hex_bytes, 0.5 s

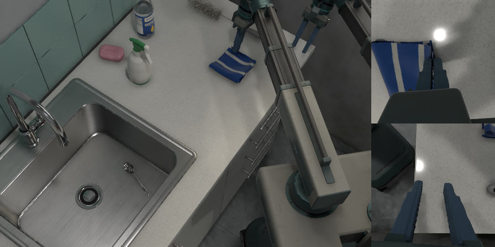R 395 1474 1116, -33 85 -41, -78 -1 62, 30. L 182 1500 1128, -17 96 -23, 61 29 74, 2. Camera 2436, 1 87 48, 100 -1 0

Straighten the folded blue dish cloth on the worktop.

8008008008008008009E886776C81C83875D822FFF
